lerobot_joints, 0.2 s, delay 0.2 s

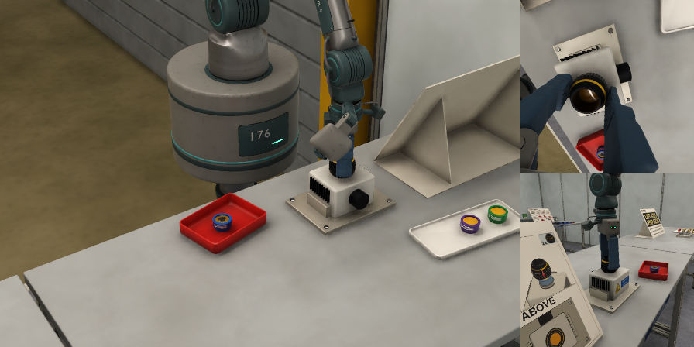R joints 1 31 117 1 31 119, 507 -3 110, 0 1 -100, 86 -51 0, 55. Torso joints 255. Base. Camera 1738 -910 1082, -73 42 -54, 50 86 -1
{"j1.pos": 0.7, "j2.pos": 31.0, "j3.pos": 117.4, "j4.pos": 0.9, "j5.pos": 31.3, "j6.pos": 119.2, "grip.pos": 61, "t1.pos": 255.0, "forward.pos": 0.0, "left.pos": 0.0, "turn_left.pos": 0.0}

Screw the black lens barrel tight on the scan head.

{"j1.pos": 1.9, "j2.pos": 30.7, "j3.pos": 118.6, "j4.pos": 0.2, "j5.pos": 30.8, "j6.pos": 134.9, "grip.pos": 50, "t1.pos": 254.9, "forward.pos": 0.0, "left.pos": 0.0, "turn_left.pos": 0.0}
